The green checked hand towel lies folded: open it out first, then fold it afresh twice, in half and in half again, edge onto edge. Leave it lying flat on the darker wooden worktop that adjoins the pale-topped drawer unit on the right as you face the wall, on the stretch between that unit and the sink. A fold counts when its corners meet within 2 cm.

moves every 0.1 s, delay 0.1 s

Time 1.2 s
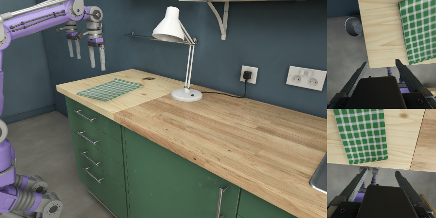C523 R425570539500600500572500430080e356523465 L372571610500600500572500430080e304530539

hold
R500497500 L500497500
R500491500e500492500 L500491500e500491500
R501484501e500482500 L501483500e499481499
R501477501e500477500 L501477501e499475499
R501473501e500477500 L501473502e500476501
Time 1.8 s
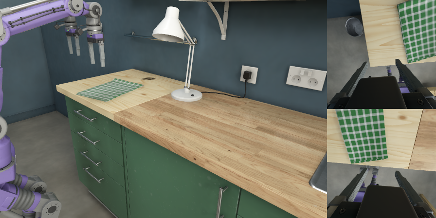C523 R425565539500600500572500430080e356520465 L373565610500600500572500430080e304527539

R500473501e500477500 L501473501e500475500
R500478500e499475499 L500478500e498472497
R501479500e498474498 L500479500e496470496
R501478501501500499500e498474498 L501478501501500499500e496470496
R500481501e497474497 L501481500e496470496
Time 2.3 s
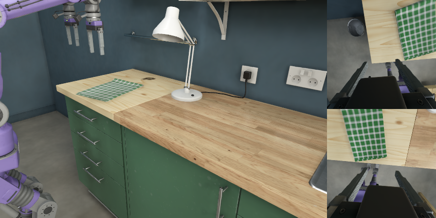C523 R426551539500600500572500430080e356506465 L373551611500600501572500430080e304512539

R499485499500500500500e498475498 L499485499500500500500e496470496
R499491498499500501500e498477498 L499492499499500501500e497473496
R499499499 L499500499
hold
R498501498
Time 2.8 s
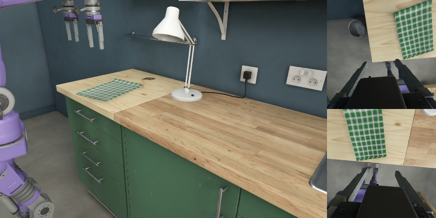C523 R426546539500600500572500430080e354494464 L373547611500600500572500430080e302498536

hold
hold
R493517511500498500493 L493510499500498500494
R483535518500496500485 L482521493500496500487
R476540518500496500500 L476523489500496500500
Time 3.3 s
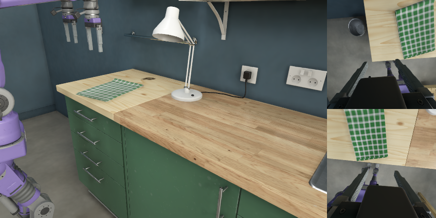C523 R423551542500600500573500432067e354495463 L370549610500600500573500432075e300498535

R476539517500496500493 L476522489500496500493
R478540519500495500500 L478522491499495500500
R480540520500495501493 L479523492499495501494
R479540520500496501500 L478523491500496501500
R478540519500496500492 L477523490500496500494
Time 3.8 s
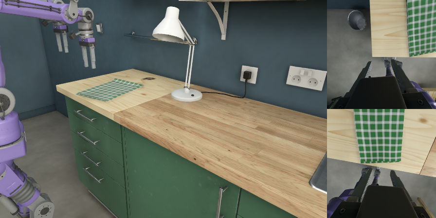C523 R409576553500600500579500439051e355495466 L356564604500600500579500439055e289495523

R477539518500495500500 L477523490500495500500
R478539519500495500493 L478523491500495500493
R479540519500496500500 L478523491500496500500
R480537518500496501500 L479521491500496500500
R487522511 L487513494
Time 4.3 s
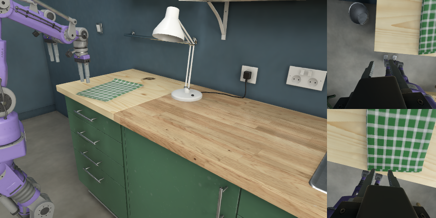C523 R398596562500600499584499445036e358497474 L345575599500600500584500445042e284494517

L496504498499499501500
R500500499501500500500
hold
R500500500
R500503501
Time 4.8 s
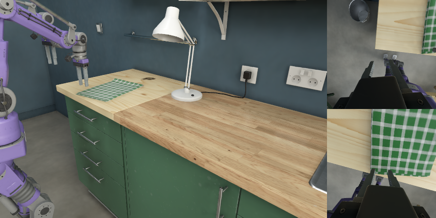C523 R396600564500600500585500447036e359498477 L342578598500600499585500447042e283494515

R500518501
R500531500
R500528500
R500516500
R500507500
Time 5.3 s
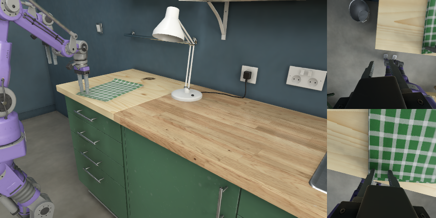C523 R396611564500600500584500446036e361500482 L343577598500600499585500447042e283494515

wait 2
R500503500
hold
R500502500
R500501500499500500490
R500501500499500500490
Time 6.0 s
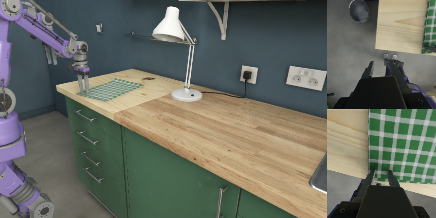C523 R396611564500600500584500446036e361500482 L342578598500600499585500447042e283494515

R500502500500500500490
R500502500500500500490
R500501500500500500490
R500501500500500500490
R500502500500500500490
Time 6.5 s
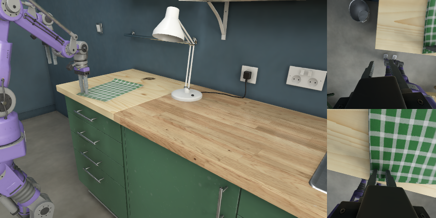C523 R396611564500600500584500446017e361500482 L342577598500600499585500447042e283494515

R500502500500500500491
R501501500500500499493
hold
R500502500500500500495
hold
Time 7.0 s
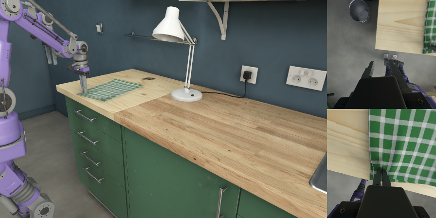C523 R396611564500600500585500447002e361500482 L342577598500600499585500447042e283494515

R500499500
R500487500
R500477500
R500482499
hold
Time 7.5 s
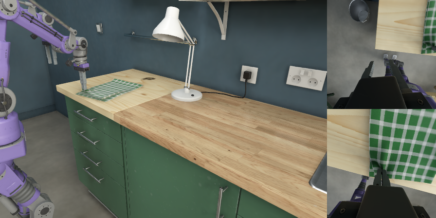C523 R396604564500600500585500447002e360498479 L342577598500600499585500447042e283494515

hold
hold
hold
hold
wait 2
R513486496
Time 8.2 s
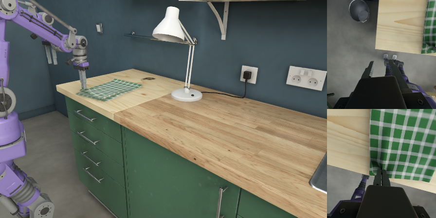C523 R396604564500600500584500447002e360498479 L342577598500600499585500447042e283494515

R527473491
R535476488
R539488487
R541503488
R541515489
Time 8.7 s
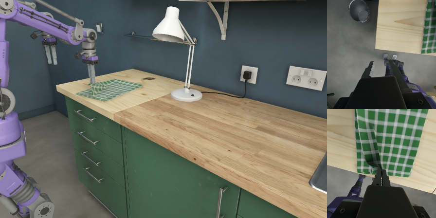C523 R414596558499600500585501447002e362498477 L342577598500600499585500447042e283494515

R539521489
R536520489500500499512
R524508492
R510495496499500500524
R500489498
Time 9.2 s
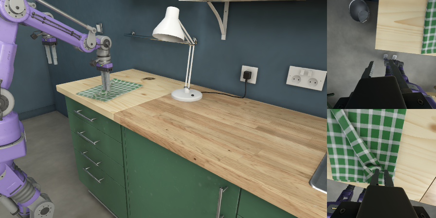C523 R430603553500600500585500447021e368501481 L343577598500600499585500447042e283494515

R494487499500500500504
R480486502
R466485505
R458487507
R455490509
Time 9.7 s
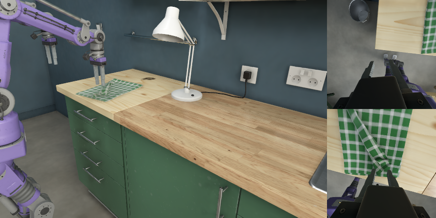C523 R419595554500600500585500447032e363498477 L343577598500600499585500447042e283494515

R455497512
R456504515500500500500
R459513519
R464519520
R479514513
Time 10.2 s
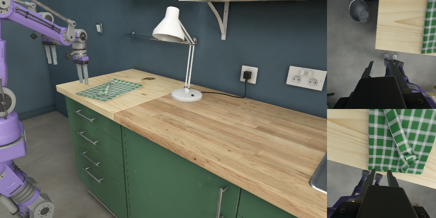C523 R395597563501600500585499447032e358497474 L342577598500600499585500447042e283494515

hold
hold
hold
R499518500500500500500
R498534500499500499500
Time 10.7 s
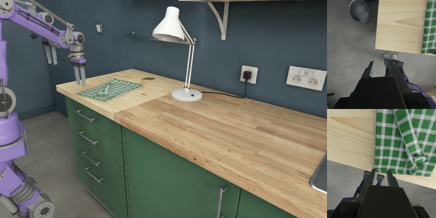C523 R392603565500600500584500447032e358498478 L342577598500600499585500447042e283494515

R499530500
R500517500
R500507499
hold
R500502500500500500490
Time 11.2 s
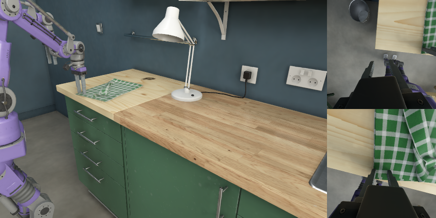C523 R391611565501600499584499447032e360500483 L342577598500600499585500447042e283494515

R500502500500500500490
R500502499500500500490
R501502499500500500490
R501502500500500500490
R501502500500500500493
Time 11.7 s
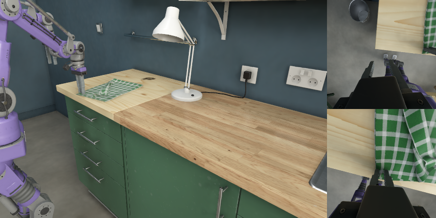C523 R391611565501600499584499446013e360500482 L342577598500600499585500447042e283494515

R500502500500500499493
R500502500500500499495
R500494500500500500495
R501480500500500500495
R500478499
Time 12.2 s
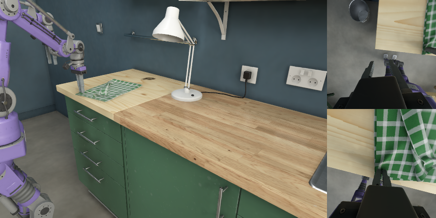C523 R392607565501600499584499446002e359499480 L343578598500600499585500447042e283494515

R500488499
R500497500
hold
hold
hold
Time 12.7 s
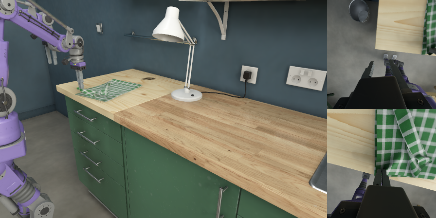C523 R392604565502600499584498446002e358498479 L342577598500600499585500447042e283494515

hold
R511483498 L515505495
R522466496 L530510491
R527461493 L536512488
R528463492 L536513486
R530466490500498500500 L535513483
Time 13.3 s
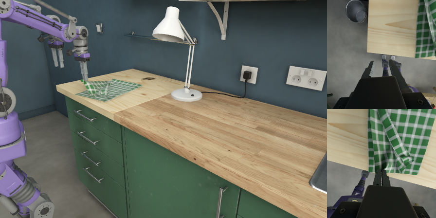C523 R402589562501600500584499446002e358497473 L357582593499600500585500447042e287494521

R533471487500496500500 L536513480
R536478483500492500500 L536513475
R539484481500488500500 L536512472
R540488479500487500500 L534512470
R539491478500488500500 L533512469
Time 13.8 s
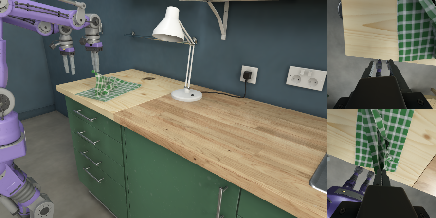C523 R423577552500600500592500462002e360497471 L376590579499600500585501447042e294495526

R537493478500487500500 L533513469500500499500
R535494480500486500500 L532514470
R527495484500491500500 L530519471
R518497490 L526522475
R509499495 L515515485
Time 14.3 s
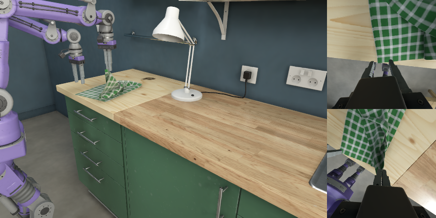C523 R439574543500600500598501479002e364497472 L393599562500600500585500447042e304498528

hold
hold
hold
hold
L501518498
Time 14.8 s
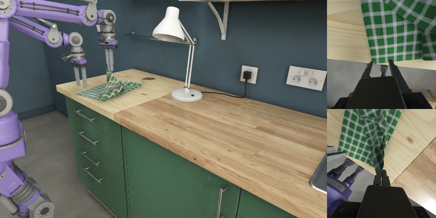C523 R440574542500600500598500478002e364498472 L394600561500600500585500447042e305498529

L501534496
L501529497
L500516499
L499507500
hold
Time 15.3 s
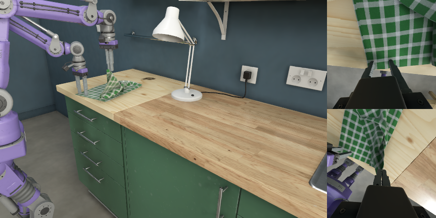C523 R439574542500600500598500478002e364497472 L394612560500600500585500447042e311500531

L500502500500500500490
L500502500500500500490
L500502500500500500490
L500502501500500500490
L500502501500500500490
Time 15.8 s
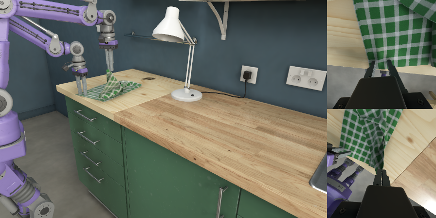C523 R439574542500600500598500478002e364498472 L394612560500600500585500447032e311500531

L500502500500500500490
L500502500500500500490
L500502500500500500490
L500502500500500500493
L500502500500500500493
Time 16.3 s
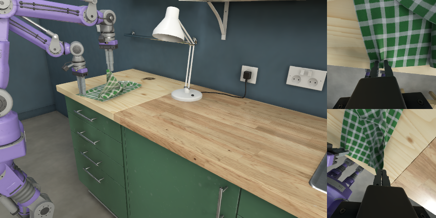C523 R439574542500600500598500478002e364498472 L394612560500600500585500447008e311500531

hold
L500502501500500500495
hold
hold
L500498501
L500491501
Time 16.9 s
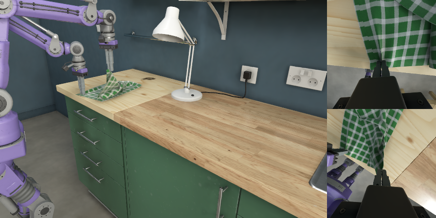C523 R439574542500600500598500478002e364498472 L394612560500600500585500447002e311500531

L500485500
L500482499
L500486500
hold
L500499500
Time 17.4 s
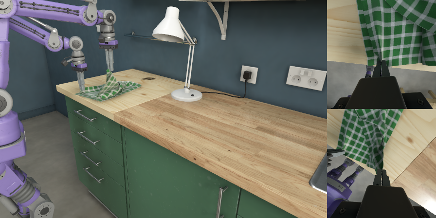C523 R439574542500600500598500478002e364498472 L394605560500600500585500447002e307499529

hold
L500500500
hold
R502493497500497499500 L497490506501504500500
R505480492501491497500 L491473517503511499500
R505471489503488495500 L487461524505516498500
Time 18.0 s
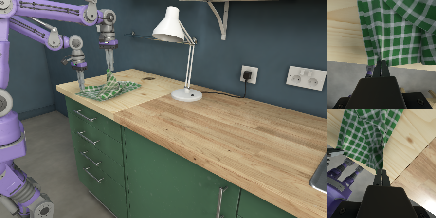C523 R440571541501600500598499482002e362497471 L394601562500600501582500443002e303497528

R505468488503488495500 L485457525506518498500
R506469488503488495500 L486457525506518498500
R507470488503487495500 L487458525506517498500
R506470488503487495500 L487458525506517498500
R505469487503488495500 L486458524506518498500
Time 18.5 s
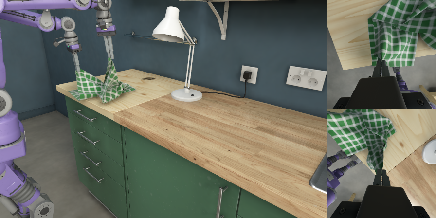C523 R444554535510599508599490506002e356495464 L386577576507599510559504419002e290495523

R505470487503488495500 L484458522506518498500
R504471486503488495500 L482459521506518498500
R503471485503488495500 L481460519506517498500
R502472483502488494500 L480461517506517498500
R500474483502489494500 L479463515507517499500
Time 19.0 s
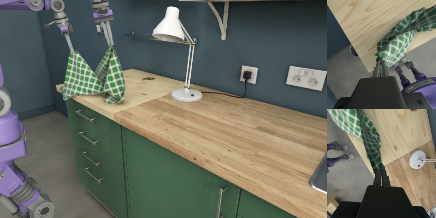C523 R446537527516597516594480528002e350494460 L376554588515597517529512405002e281494517

R499476483502490494500 L478466512508517500500
R499477483502492494500 L477468510508517502500
R498478483502493494500 L476468509509516502500
R498479481502493494500 L475469508509516502500
R497479480502493494500 L474470507509516502500
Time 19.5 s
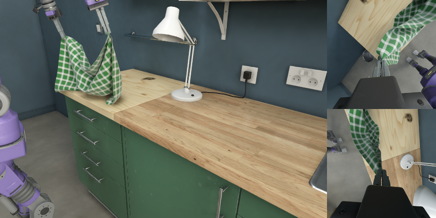C523 R445525518523595522586469541002e345494457 L365537594520595524501525403002e276495511

R496479480501493494500 L473470505509516502500
R495480480501493493500 L472470504509517502500
R495481479502492493500 L471471503509517502500
R494481478502492494500 L470471502509516501500
R494480478501493494500 L471471502509516501500
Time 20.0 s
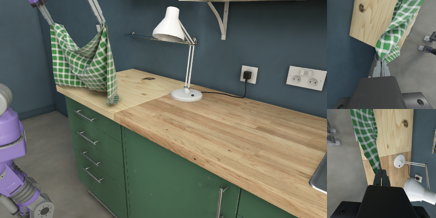C523 R442513506531590530573457553002e335495455 L348519597528590533467541415002e272497500

R495480479501493494500 L471471502509516502500
R495480479501493494500 L471471503509516502500
R494480479502493494500 L471471503509517502500
R495485484501494495500 L478477502507513502500
R498494492 L490490501
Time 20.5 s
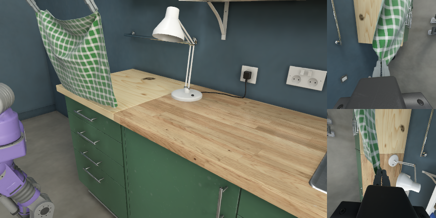C523 R439503495536586537562449560002e330496458 L334504598536586537445552434002e277497494

hold
hold
L500500500
L499500500501501500500
hold
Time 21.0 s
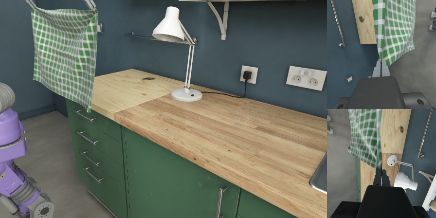C523 R439501493537585538559447561002e330496459 L331501598537585538441553438002e279497494

L500500500500500500500
hold
hold
hold
hold
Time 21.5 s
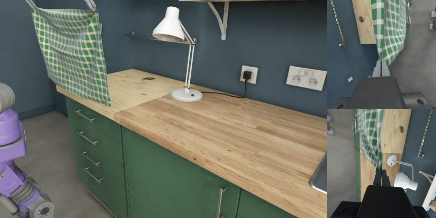C523 R439501493537585538559447561002e330496458 L331501598537585538441553439002e279497494

hold
hold
hold
hold
hold
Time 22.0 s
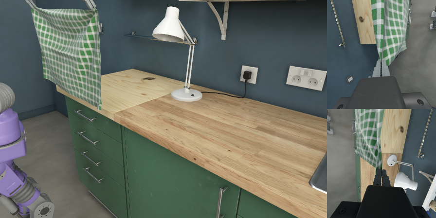C523 R439501493537585538559447561002e330496458 L331501598537585538441553439002e279497494

hold
hold
hold
hold
hold
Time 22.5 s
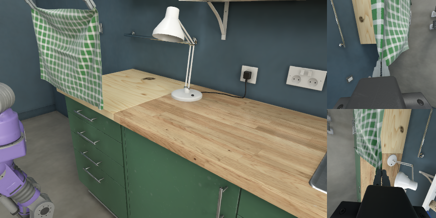C523 R439501493537585538559447561002e330496458 L331501598537585538441553439002e279497494

hold
hold
hold
hold
hold
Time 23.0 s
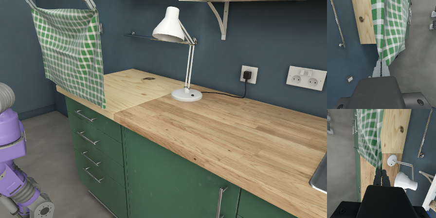C523 R439501493537585538559447561002e330496458 L331501598537585538441553439002e279497494

hold
hold
hold
hold
hold
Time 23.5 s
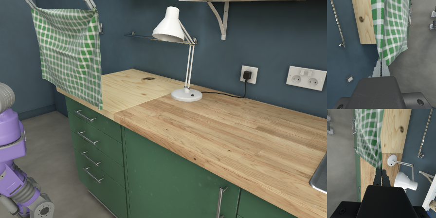C523 R439501493537585538559447561002e330496458 L331501598537585538441553439002e279497494

hold
hold
hold
hold
hold
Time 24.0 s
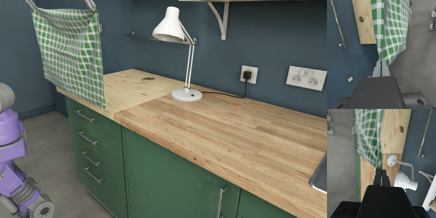C523 R439501493537585538559447561002e330496458 L331501598537585538441553439002e279497494

hold
hold
hold
hold
hold
